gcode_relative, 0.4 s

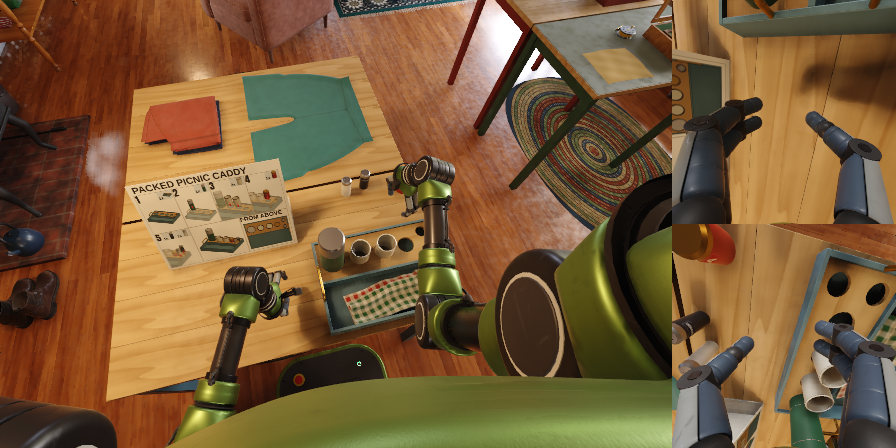R 544 -326 916, -1 0 -100, -95 -31 1, 67, tips 0 -42 145, 12 41 146, -12 41 147. L 370 75 858, 45 -22 -87, -89 -4 -45, 48, tips 0 33 146, 12 -31 147, -12 -32 147. Base. Camera 95 -16 1743, 45 -11 -89, -23 -97 0

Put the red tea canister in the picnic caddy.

T1 G91 G1 X82.9 Y-51.8 Z-3.9 A0.1 B0.0 C0.1 S66.9
